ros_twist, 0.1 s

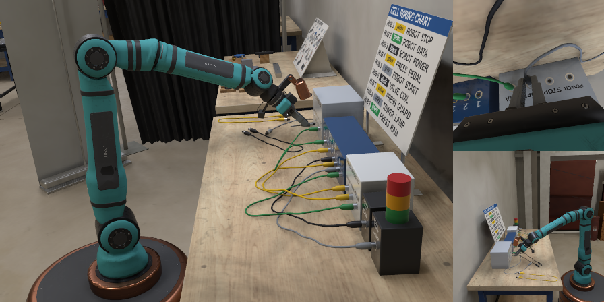R 716 266 60, 70 7 -71, -10 100 0, 14. Base. Camera 674 -1350 608, -14 92 -37, 99 12 -8

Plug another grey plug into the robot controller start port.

twist: {linear: {x: 0.023, y: -0.005, z: 0.001}, angular: {x: 0.00, y: 0.00, z: 0.00}}
gripper: {position: 0.000}
cmd_vel: {linear: {x: 0.000, y: 0.000}, angular: {z: 0.00}}
